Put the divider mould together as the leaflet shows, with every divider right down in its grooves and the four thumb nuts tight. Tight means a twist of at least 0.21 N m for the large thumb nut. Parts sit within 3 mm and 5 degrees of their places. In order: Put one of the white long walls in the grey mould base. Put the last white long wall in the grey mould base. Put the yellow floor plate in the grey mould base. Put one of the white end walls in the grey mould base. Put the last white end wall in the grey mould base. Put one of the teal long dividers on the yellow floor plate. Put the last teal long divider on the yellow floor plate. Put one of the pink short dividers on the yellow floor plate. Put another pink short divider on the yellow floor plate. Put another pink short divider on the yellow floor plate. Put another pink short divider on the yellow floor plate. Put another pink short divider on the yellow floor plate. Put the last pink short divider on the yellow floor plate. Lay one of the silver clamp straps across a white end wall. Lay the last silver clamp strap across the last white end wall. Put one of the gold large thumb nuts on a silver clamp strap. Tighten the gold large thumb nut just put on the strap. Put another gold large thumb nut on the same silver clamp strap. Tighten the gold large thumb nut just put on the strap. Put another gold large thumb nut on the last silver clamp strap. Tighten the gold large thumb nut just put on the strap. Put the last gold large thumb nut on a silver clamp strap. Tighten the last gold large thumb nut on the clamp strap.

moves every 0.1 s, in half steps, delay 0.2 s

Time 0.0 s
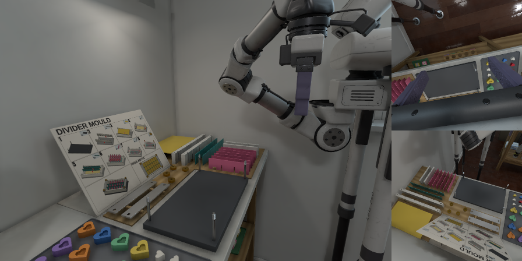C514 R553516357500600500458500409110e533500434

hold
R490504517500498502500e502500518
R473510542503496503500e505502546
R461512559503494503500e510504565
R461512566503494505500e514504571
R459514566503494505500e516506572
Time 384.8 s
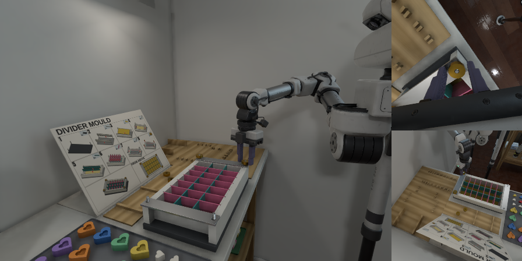C514 R545578440500600500566500425038e628510476

R500500500500432500500
R500500500500428500500
R500500500500438500500
R500500500500460500500e494524510
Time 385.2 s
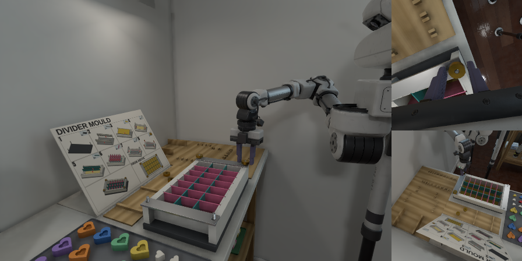C514 R545578440500600500589500455038e627515478

R500500498500482500500
hold
hold
R500500500500500500492
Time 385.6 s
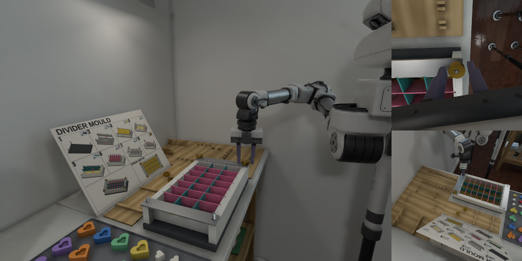C514 R545578440500600500598500478038e626519480

hold
hold
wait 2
R500500500500500500492
hold
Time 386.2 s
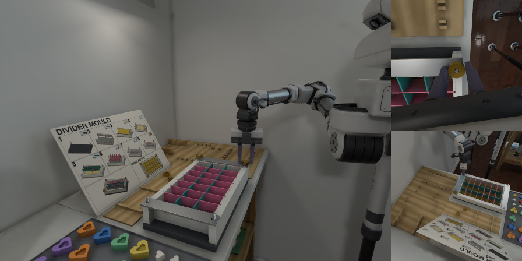C514 R545578440500600500598500478030e626518480

hold
R500500500500502500500
R500500500500506500492
R500502500500510500500
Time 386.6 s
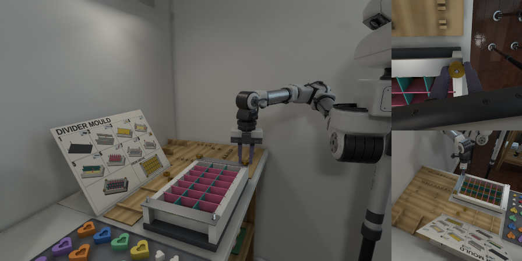C514 R545578440500600500597500477027e626518480

R500502500500512500500
R500502502500514500500
R500502502500514500500
R500502502500514500500
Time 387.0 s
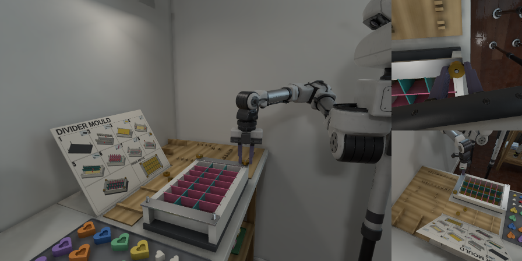C514 R545578440500600500596500470027e627517479

R500502502500514500500
R500502502500512500500
hold
hold
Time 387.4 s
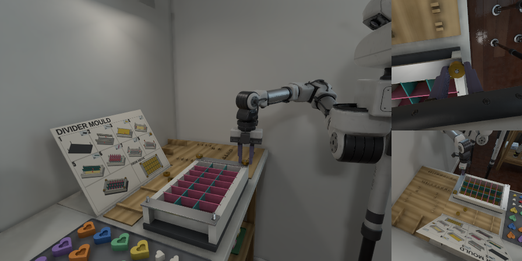C514 R545578440500600500594500465027e627517479

R500502502502504500514
R500502502502504500511
hold
R500502502500504500500
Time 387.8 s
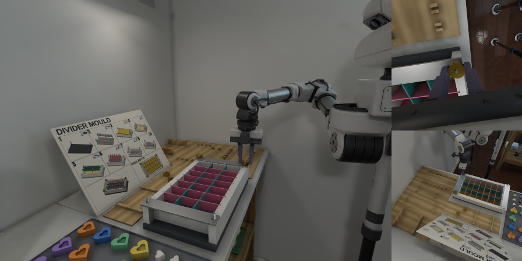C514 R545578440500600500593500464027e627516479

hold
hold
hold
hold
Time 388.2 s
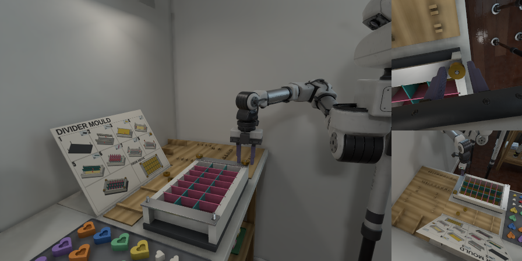C514 R545579440500600500593500462038e627516479

R500490498500498500500
R500478498500496500504
R500470498500492500500
R498468499500488500500
R490472500500484500497
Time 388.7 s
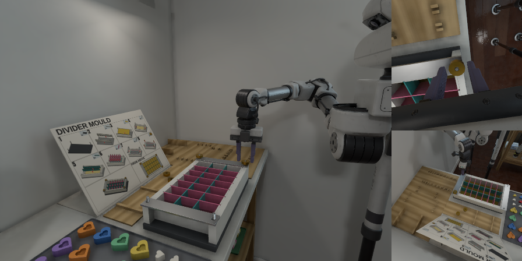C514 R545575440500600500594500465042e627515478

R480480501500480500500
R466490502500474500500
R453498503500470500500
R450500504500466500500
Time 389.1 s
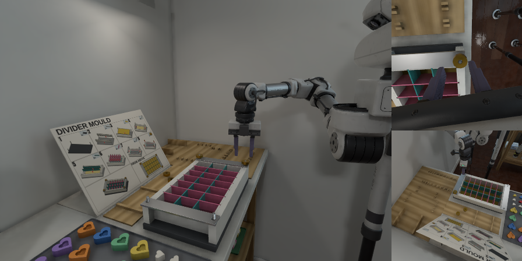C514 R541570440500600500598500479039e623515479

R448500505500464500500
R447500503500462500500e442520506
R444502500500462500500
R444502500500462500500
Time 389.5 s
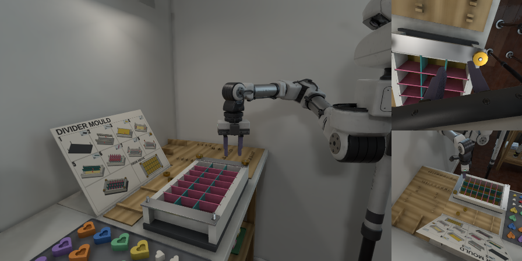C514 R530570441500600500600500505039e611517481

R442500500502462501504
R444502500500460502500
R445502501500460502500
R445502503500462500500
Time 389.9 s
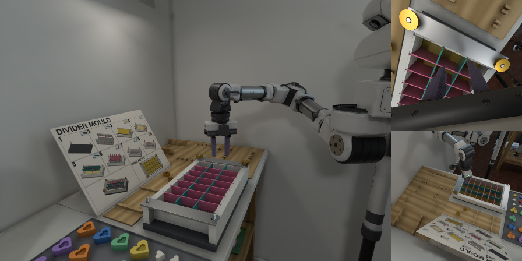C514 R519571441500600500595500532042e599520480

R446500505500462500497
R445502503500462502500
R445504503500460502500
R445504501500460500500
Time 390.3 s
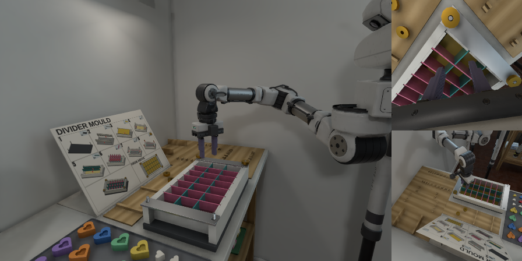C514 R507571441500600500582500557043e589523479

R445502503500462500500
R445500503500462502500
R445500503500462502500
R445500503502462501500
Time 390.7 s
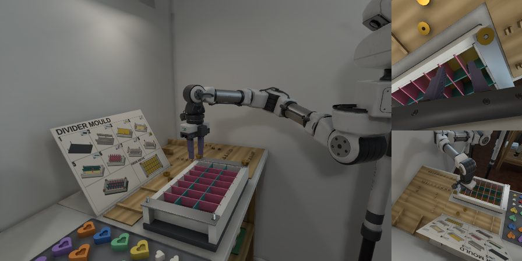C514 R496571442500600500563500578040e579525476

R447500501502460501500
R447500501500460500500
R447502501500462500504
R449504502500462502500
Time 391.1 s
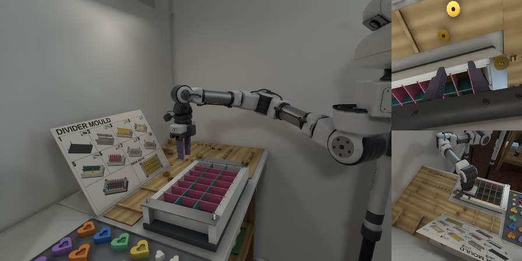C514 R485571442500600500539500592040e569527472

R453504503500460502500
R464510503500460502500
R476518502500462500497
R488528501500464500500
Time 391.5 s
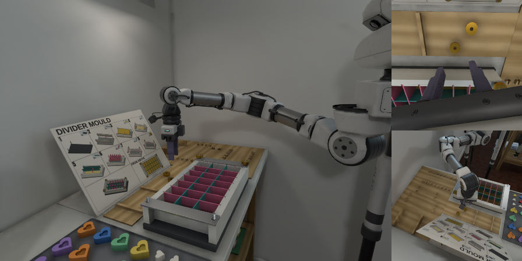C514 R475573443499600500512500599044e561528468

R494532501500466500500
R500534498500470502500
R501534498500474502500
R501536498500478500500
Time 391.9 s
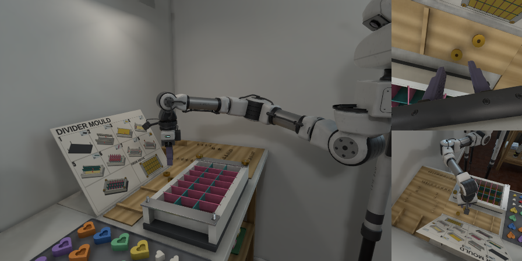C514 R473579443499600500487500599041e560532467

R501536498500482500500
R500534500500488500500
R500532502500492500500
R500526502
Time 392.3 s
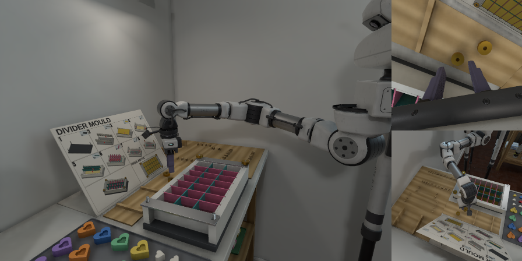C514 R474586442499600500474500597041e560536468

R498518500500498500500
R498510500
hold
hold
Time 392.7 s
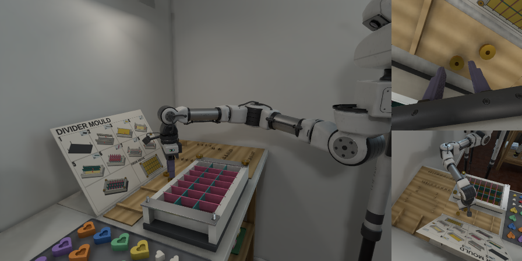C514 R473590443499600500472500596041e560538469

hold
R502508500
R502518500500500500503
R502526500
R500526500
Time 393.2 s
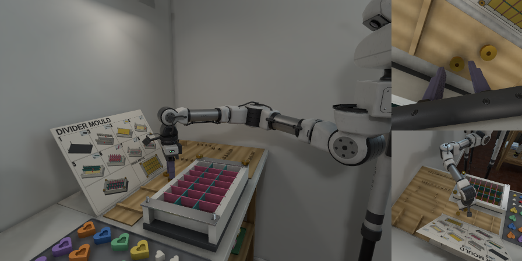C514 R474592443499600500472500596041e560539469

R500522500500500500496
R500516500
R500510500
hold
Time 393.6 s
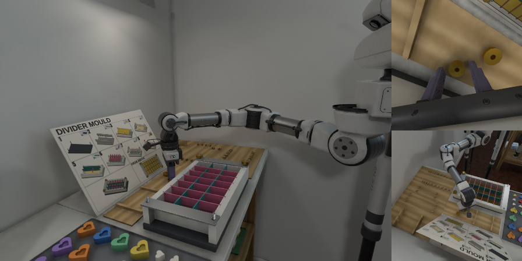C514 R474597443499600500472500596041e560541469

hold
R500500500500500500494
hold
R500500500500500500494
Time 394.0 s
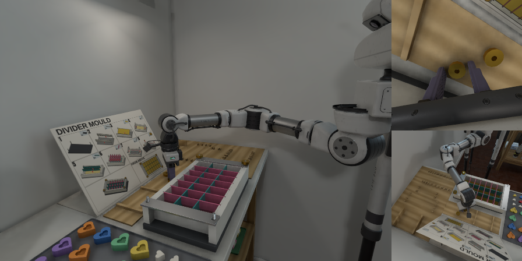C514 R474597443499600500472500596035e560541469

hold
R500500500500500500494
hold
hold
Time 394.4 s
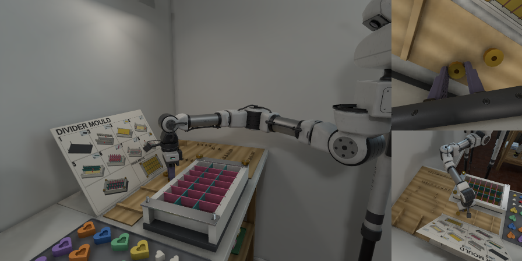C514 R474597443499600500472500596029e560541469

hold
R502488500
R502478500
R502468500500496500500e500492500
R500466500500494500500
R500466498500490500500
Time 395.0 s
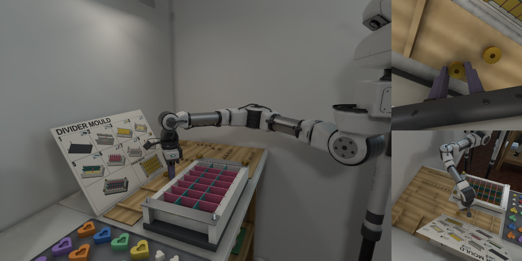C514 R474592443499600500470500595029e560540469

R500468498500486500500
R498468500500482500500
R499468502500480500500
R499468502500476500500
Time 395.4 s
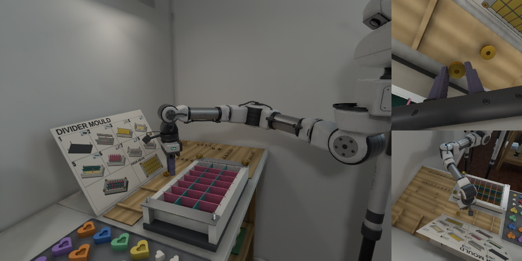C514 R474586442499600500460500592029e560537469

R500466500500472500500
R500466500500468500500
R500466502500466500500
R500466502500464500500
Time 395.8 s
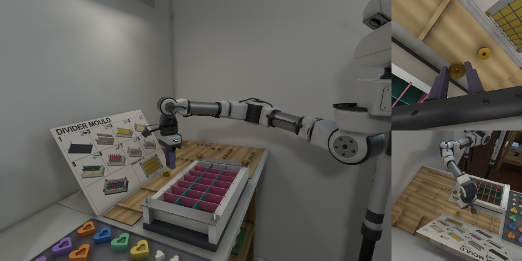C514 R474580442499600500445500583029e560534468

R501466498500462500500
R500468494500462500500
R498472490500462500500
R496482483500462500500
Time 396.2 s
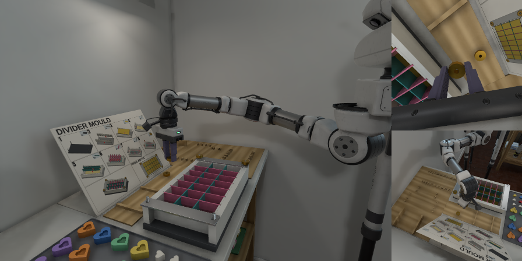C514 R474573442499600500425500566029e559531467

R495488470500462500500
R497494462500460500500
R496498458500460500500
R495500456500462500500
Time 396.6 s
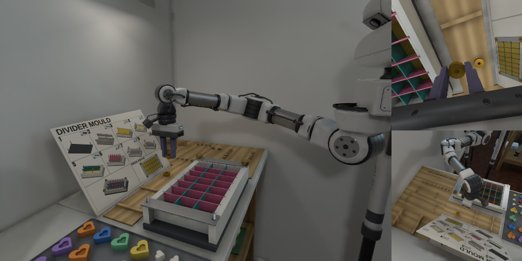C514 R473570437499600499409500542029e557530465

R495500456500462500500
R496498458500462500500
R496498458500462500500e486492485
R495500456500462500500e487482483
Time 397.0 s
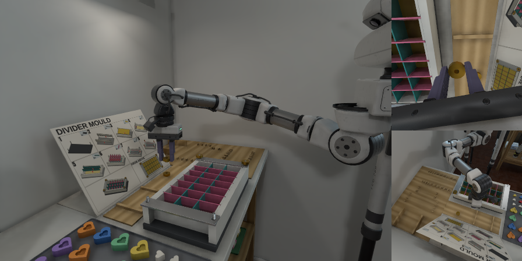C514 R472570427500600499401500513029e554530462

R493500456500462500500
R493500456500462500500
R493500456500462500500
R493500456500460500500
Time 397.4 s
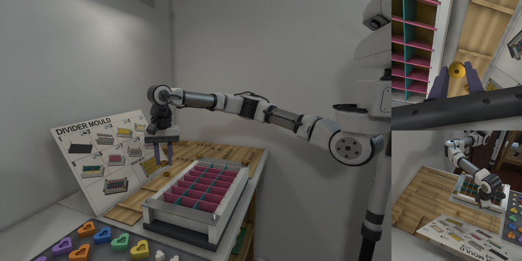C514 R471570418500600500401500485029e550528459

R494498458500460500500
R494498458498462500500
R493498456498462500500
R495500456500462500500
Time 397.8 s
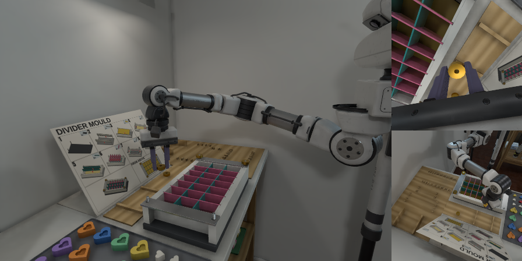C514 R470570410500600499408500461029e546528455

R495500456500462500500
R496502458500462500500
R492502459500462500500
R494504458500460502500
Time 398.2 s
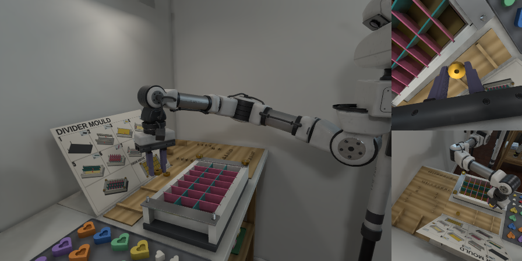C514 R469570401500600499422500438029e542529450

R494502458500460502500
R496500458500462500500
R496500458500464500500
R496500458500466500500
